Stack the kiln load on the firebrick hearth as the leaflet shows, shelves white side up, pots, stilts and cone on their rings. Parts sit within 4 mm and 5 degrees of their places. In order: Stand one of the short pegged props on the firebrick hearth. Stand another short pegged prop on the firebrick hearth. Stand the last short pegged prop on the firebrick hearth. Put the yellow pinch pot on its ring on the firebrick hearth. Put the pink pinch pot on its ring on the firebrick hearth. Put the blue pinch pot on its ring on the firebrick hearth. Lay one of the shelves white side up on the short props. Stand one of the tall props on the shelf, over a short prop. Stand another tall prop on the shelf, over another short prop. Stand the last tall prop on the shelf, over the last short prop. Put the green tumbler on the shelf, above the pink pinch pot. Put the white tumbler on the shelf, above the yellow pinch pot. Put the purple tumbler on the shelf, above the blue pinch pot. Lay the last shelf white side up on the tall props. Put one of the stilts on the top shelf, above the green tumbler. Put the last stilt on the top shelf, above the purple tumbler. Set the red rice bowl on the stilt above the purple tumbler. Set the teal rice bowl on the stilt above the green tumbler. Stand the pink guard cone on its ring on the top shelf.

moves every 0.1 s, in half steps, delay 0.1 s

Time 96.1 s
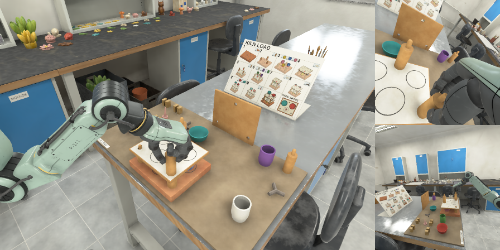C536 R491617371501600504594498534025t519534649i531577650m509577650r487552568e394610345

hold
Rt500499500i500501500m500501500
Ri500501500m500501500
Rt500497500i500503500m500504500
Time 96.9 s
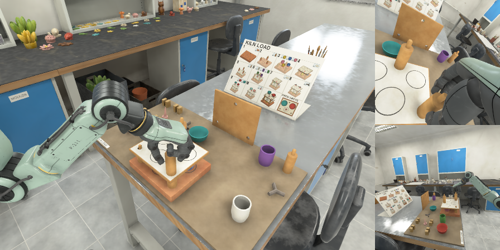C536 R491617370501600504594498534040t519527649i531585651m509585650r487551572e394610345

Rr500498505
Rr500498505
hold
hold
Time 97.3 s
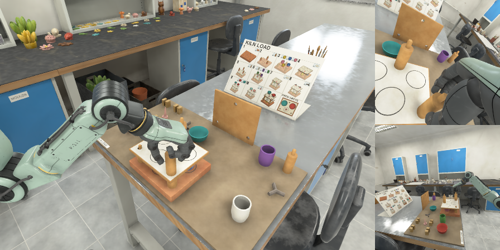C536 R491617370501600504594498534039t519527649i531586651m509585650r487548579e394610345

R500482500
R500462500t500499500m500501500
R500436500
R504418501
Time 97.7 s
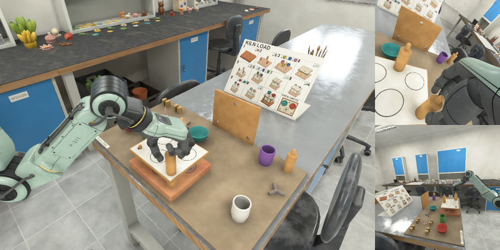C536 R491611370501600504594498534040t519527649i531586651m509585650r487548580e399609346

R521406500500500500500
R540406501499500498500
R563422502501498498500
R583442505503498497500
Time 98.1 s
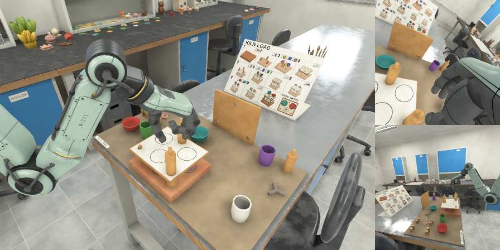C536 R497591371503600504594496534041t519526649i531586651m509586650r487548580e420602348

R595460505503500495500
R600472506503500495500
R601480510503498495500
R600484514502498493500
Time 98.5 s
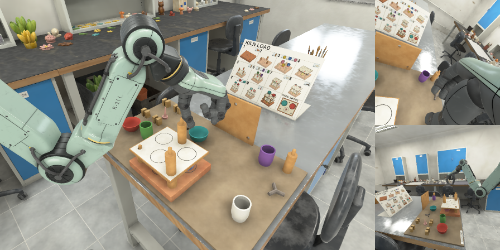C536 R518583372504600507593494535041t519526649i531586651m509586650r487548580e437593349

R601486516
R601484518503500495500
R600482521
R599482523503500495500
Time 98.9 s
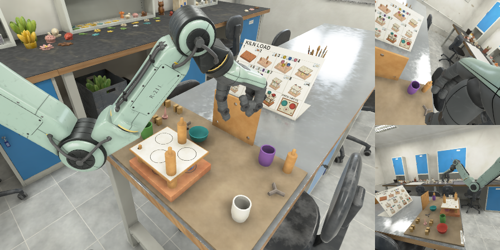C536 R538580375506600508593492536041t519526649i531586651m509586650r487548580e447585350

R599482525
R598484528503500497500
R594486529503500495500
R589488528
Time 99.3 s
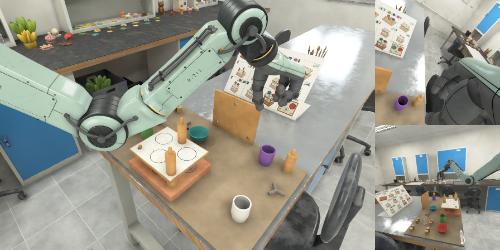C536 R562576381506599510593491536041t519526649i531586651m509586650r487548580e463567353

R585496527500502494500
R579504527500504492500
R573512529497504490500
R567524528497504488500
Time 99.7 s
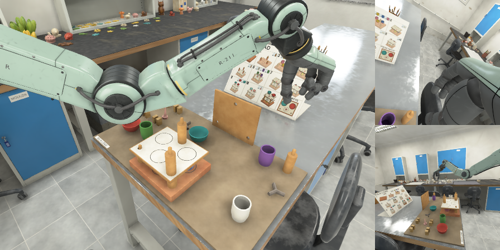C536 R579575386508599510593489535041t519526649i531586651m509586650r487548580e470556356

R560538526496504487500
R541542519497502488500
R520538511497502490500
R506526505
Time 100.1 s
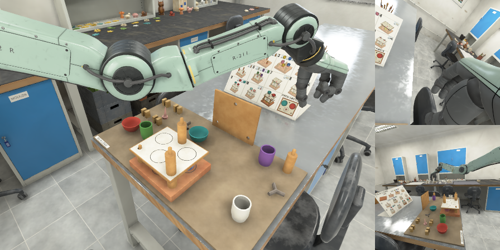C536 R592582392514599506593484534041t519526649i531586651m509586650r487548580e474546360

hold
hold
hold
R500506500
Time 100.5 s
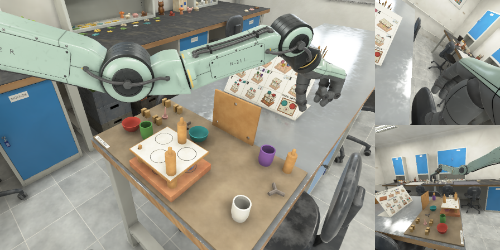C536 R592585392516598506593483533041t519526649i531586651m509586650r487548580e473547360

R500518500e500516500
R500530500e502530499
R500540500e502538499
R502546499e500538500
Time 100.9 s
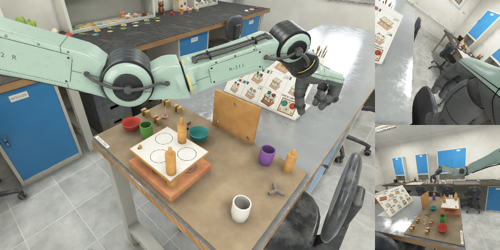C536 R592590392516598506593483533041t519526649i531586651m509586650r487548580e473553360

R500544500e500538500
R498538501e500538500
R498534501e500536500
R500534500e502534499
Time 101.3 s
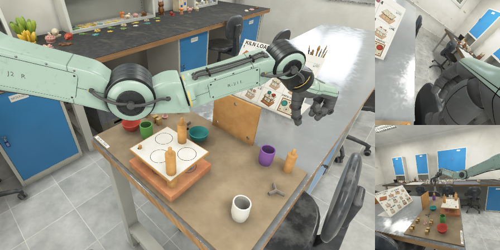C536 R593599392516598506593483533041t519526649i531586651m509586650r487548580e473561360

R500536500e502536499
R500536500e500536500
R500534500e500534500
R500532500e502534499
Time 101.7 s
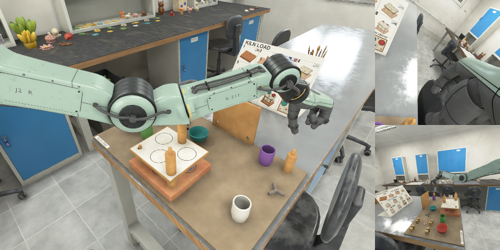C536 R593606392516598506593483533041t519526649i531586651m509586650r487548580e473567360

R500534500e502536499
R500538500e500538500
R500536500e500538500
R498536501e500538500
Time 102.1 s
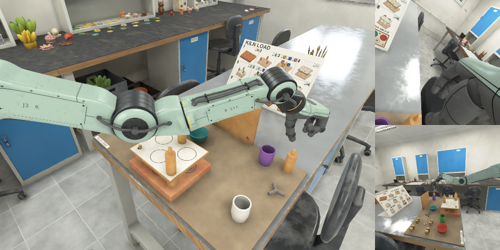C536 R593614392517598506593482533041t519526649i531586651m509586650r487548580e473575360

R498532501e500536500
R500530500e502534499
R500524500e502532499
Re502520499
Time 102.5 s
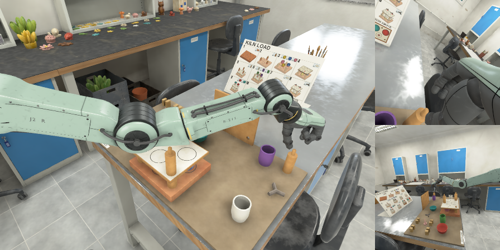C536 R593622392517598506593482533041t519526649i531586651m509586650r487548580e473585360

hold
hold
hold
hold
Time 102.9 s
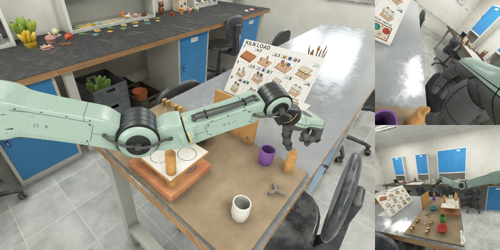C536 R593623392517598506593482533041t519526649i531586651m509586650r487548580e473586360

R500514500
R500528500
R500538500
R500542500
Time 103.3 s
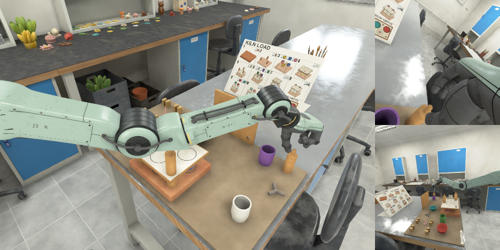C536 R593627392516598506593483533041t519526649i531586651m509586650r487548580e473587360

R500546500
R500544500t500503500i500496500m499497500
R500536500t500506500i500493500m499494500
R500528500i500493500
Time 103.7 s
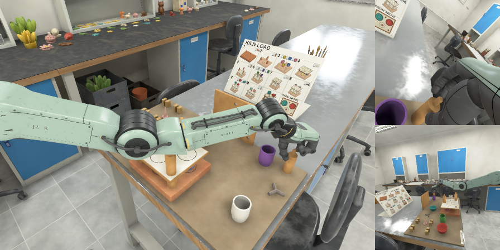C536 R593635392516598506593483533040t519527649i531585651m508586650r487548580e472588360

R500516500t500506500i499493500m500494500
R500504500500500500500t501500500i499493500m500494500
Ri500495500m500494500
Ri500498499m500494500
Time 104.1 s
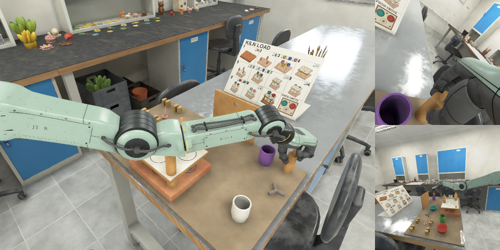C536 R593639392516598506593483533027t519530649i531576651m508577650r487548580e472588360

Rm500494500
Rt500505499i499495499m500499499
Rt500509498i499493499m500499498r500500499
Rt500511498i499493499m500498498r500500496
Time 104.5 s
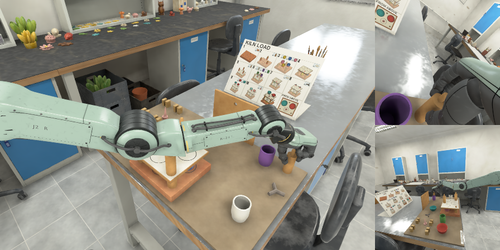C536 R593639392516598506593483533026t519529649i531575651m508574650r487548580e472588360

Rt501510498
R500494500r500500496
R500488500i499493498m500496499r500500497
R500484500r500500497
